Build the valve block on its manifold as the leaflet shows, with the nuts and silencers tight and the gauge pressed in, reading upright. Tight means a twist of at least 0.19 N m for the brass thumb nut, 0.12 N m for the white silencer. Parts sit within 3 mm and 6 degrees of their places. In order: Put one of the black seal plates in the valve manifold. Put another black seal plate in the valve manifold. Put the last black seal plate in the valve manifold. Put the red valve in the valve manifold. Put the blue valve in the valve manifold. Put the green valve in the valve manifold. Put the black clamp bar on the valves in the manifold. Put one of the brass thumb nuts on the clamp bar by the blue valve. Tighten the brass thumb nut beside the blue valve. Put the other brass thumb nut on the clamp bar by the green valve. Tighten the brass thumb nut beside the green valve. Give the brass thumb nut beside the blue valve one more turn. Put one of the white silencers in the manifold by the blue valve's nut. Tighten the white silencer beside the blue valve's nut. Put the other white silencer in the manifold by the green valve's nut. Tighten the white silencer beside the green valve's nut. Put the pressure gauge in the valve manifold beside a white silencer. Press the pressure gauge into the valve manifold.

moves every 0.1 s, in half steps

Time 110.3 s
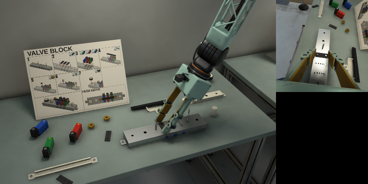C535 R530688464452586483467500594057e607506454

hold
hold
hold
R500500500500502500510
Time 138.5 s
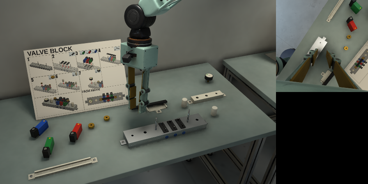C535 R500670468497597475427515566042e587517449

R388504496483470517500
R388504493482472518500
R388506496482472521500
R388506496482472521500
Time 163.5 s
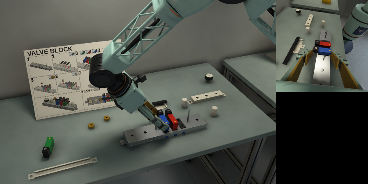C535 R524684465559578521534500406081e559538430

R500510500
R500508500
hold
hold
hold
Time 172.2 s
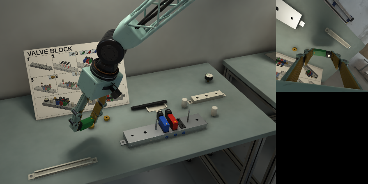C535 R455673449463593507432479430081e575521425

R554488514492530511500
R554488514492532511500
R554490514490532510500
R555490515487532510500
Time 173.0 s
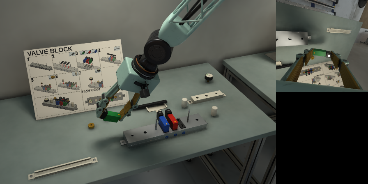C535 R480668455452587512414456475081e594506426

R557490517486532500500
R559490517484532499500
R559488517483532497500
R558490515484532496500
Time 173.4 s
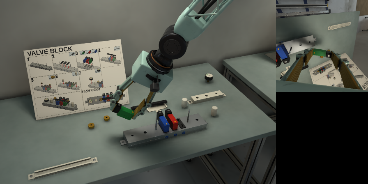C535 R493666459454588513411454502081e603501427

R557492517486532494500
R558490518484532493500
R557490517484532493500
R555490515484532493500
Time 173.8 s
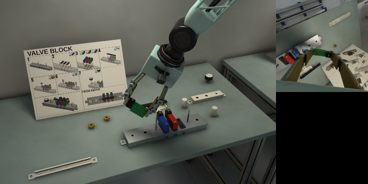C535 R506664462460591513414458529081e610497428

R557490517484532490500
R557490517486532489500
R554492514487532487500
R554492514487532487500
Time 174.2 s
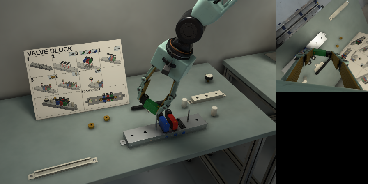C535 R518662466469594511422468554081e617494429

R552492515487532484500
R554490514487532484500
R552490515487532484500
R551490514489532486500
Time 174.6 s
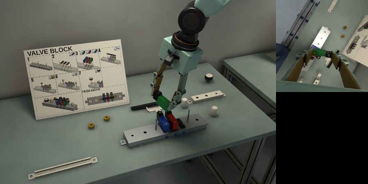C535 R530660469480598508436481574081e621492430

R551492514489532483500
R551494514490530482500
R550500515491530483500
R548510514491532483500
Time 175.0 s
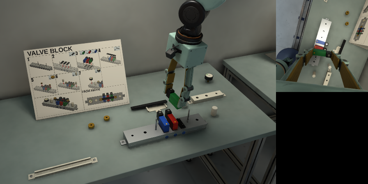C535 R541659472492600503454493589081e623492432

R544536513493528484500
R533562510494520486500
R517576506497512492500
R507570501
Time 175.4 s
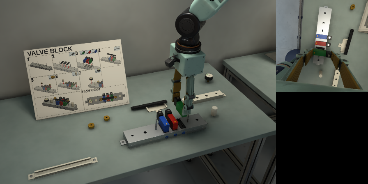C535 R547673473501600499467501594081e615497439

R501554499
R500536500
R500518500
R500508500
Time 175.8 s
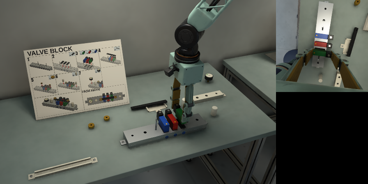C535 R547680473500600500467500594081e609500442

hold
R500500500
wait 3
R500500500
R500502500501500501500
R500506500
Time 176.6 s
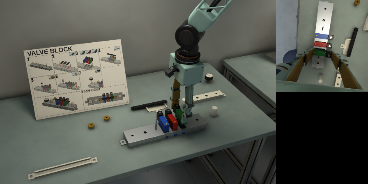C535 R547681473500600501467499594081e609500442

R501510499
R500512500
R500512500
R500512500
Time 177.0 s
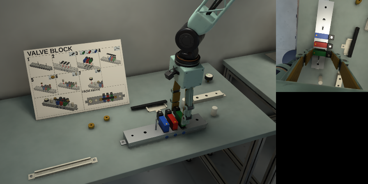C535 R547683473500600501467499594081e607501442

R500512500
hold
R500504500
hold
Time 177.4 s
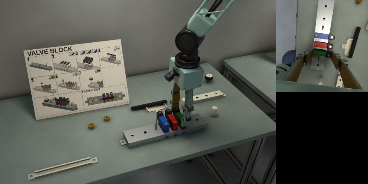C535 R547685473500600501467499594081e606502443

hold
hold
R500500500500500500510
R500500500500500500508
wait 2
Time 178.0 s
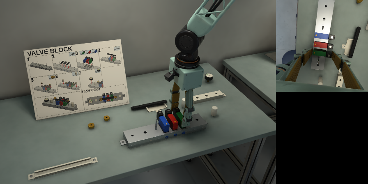C535 R547685473500600501467499594091e606502443

hold
hold
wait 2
R500494500
R500484500
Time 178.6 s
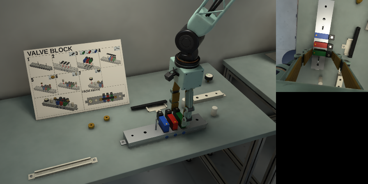C535 R547684473500600501467499594089e606502443

R500466500
R499448501500500500460
R494428509499500499460
R487424521494502494460
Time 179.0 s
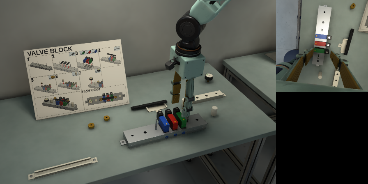C535 R546671474500600500467500594073e614497439

R468456550490506490460
R451498575483508486467
R442528587479508485500
R442532587479506487500
